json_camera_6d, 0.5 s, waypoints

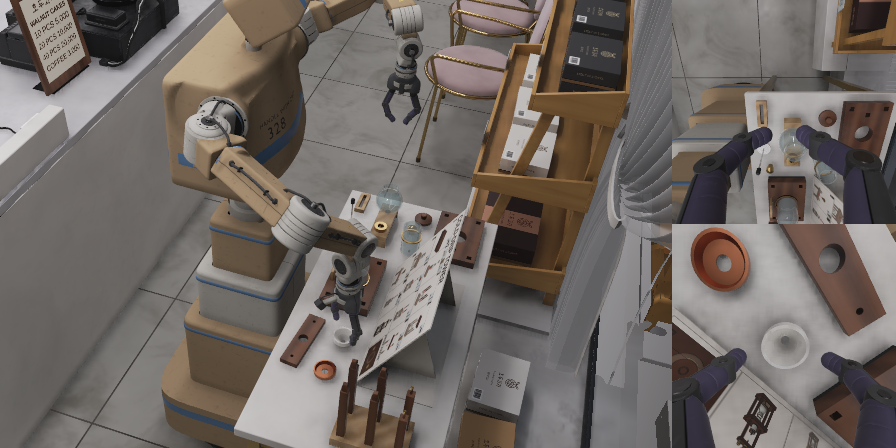R 21 257 1875, -5 74 67, -45 -61 65, 71, tips 0 -44 146, 0 43 146. L 182 -303 2180, -5 75 66, 96 22 -17, 21, tips 0 19 146, 0 -19 147. Base. Camera 1483, 5 -75 -66
{"right": {"position": [0.021, 0.257, 1.875], "rotation": [-0.889, 0.268, -0.371, -0.455, -0.611, 0.648], "gripper": 0.071, "thumb": [0.000, -0.044, 0.146], "index": [0.000, 0.043, 0.146]}, "left": {"position": [0.182, -0.303, 2.180], "rotation": [0.269, -0.627, 0.731, 0.962, 0.218, -0.167], "gripper": 0.021, "thumb": [0.000, 0.019, 0.146], "index": [0.000, -0.019, 0.147]}, "base": [0.000, 0.000, 0.000]}

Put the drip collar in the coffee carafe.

{"right": {"position": [0.020, 0.274, 1.893], "rotation": [-0.885, 0.273, -0.376, -0.462, -0.602, 0.651], "gripper": 0.052, "thumb": [0.000, -0.037, 0.146], "index": [0.000, 0.035, 0.146]}, "left": {"position": [0.182, -0.303, 2.180], "rotation": [0.269, -0.627, 0.731, 0.962, 0.217, -0.167], "gripper": 0.021, "thumb": [0.000, 0.020, 0.146], "index": [0.000, -0.018, 0.146]}, "base": [0.000, 0.000, 0.000]}
